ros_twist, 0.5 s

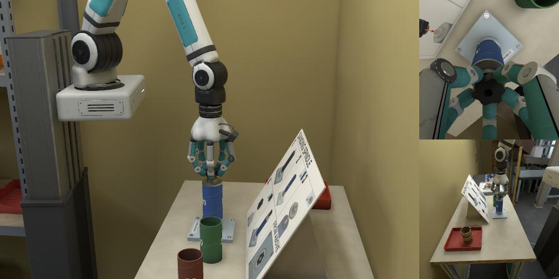R 386 -205 180, 0 0 -100, -94 35 0, 30, tips 0 -25 146, 22 -7 146, 13 18 146, -13 19 146, -24 -6 147. Camera 393 -1379 619, -1 96 -29, 100 0 -2

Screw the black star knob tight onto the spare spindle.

twist: {linear: {x: 0.000, y: 0.000, z: 0.001}, angular: {x: 0.00, y: 0.00, z: 0.49}}
gripper: {position: 0.037}
thumb: {thumb_x: 0.000, thumb_y: -0.014, thumb_z: 0.003}
index: {index_x: 0.014, index_y: -0.005, index_z: 0.002}
middle: {middle_x: 0.010, middle_y: 0.011, middle_z: 0.003}
ring: {ring_x: -0.010, ring_y: 0.011, ring_z: 0.002}
little: {little_x: -0.015, little_y: -0.003, little_z: 0.002}
